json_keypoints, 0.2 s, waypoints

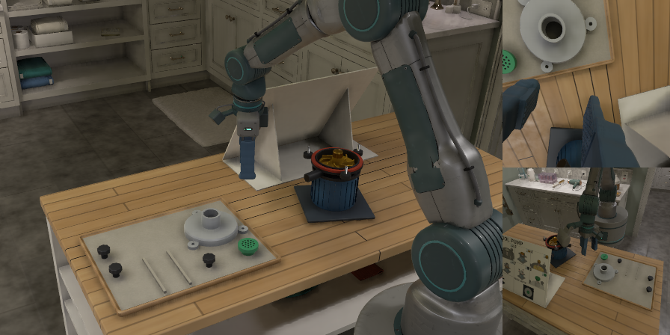R 597 124 160, 13 -6 -99, 91 -38 15, 55. Camera -511 624 805, 80 -37 -48, -41 -91 2
{"arm": {"points": [581.0, 132.1, 278.7, 562.7, 138.8, 154.4, 631.6, 110.0, 165.6]}}

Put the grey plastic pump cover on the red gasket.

{"arm": {"points": [584.0, 189.3, 255.1, 555.4, 201.5, 133.2, 624.2, 170.8, 137.3]}}
